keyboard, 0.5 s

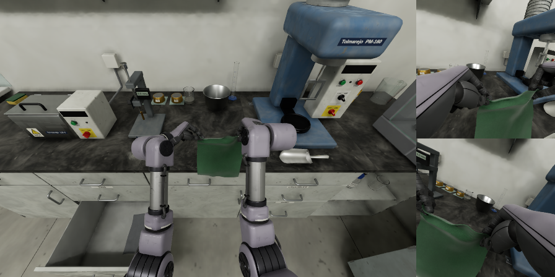R 122 458 450, -25 94 24, 0 -25 97, 0, tips 13 40 124, 21 50 125, 5 45 124, -12 43 55, -28 40 51. L -29 460 450, 75 64 16, 0 24 -97, 0, tips 11 -48 124, 21 -49 125, 5 -55 127, -12 -43 55, -28 -40 51. Base. Head 0 46. Camera 1449, 0 72 70, 100 0 0

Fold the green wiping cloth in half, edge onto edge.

-
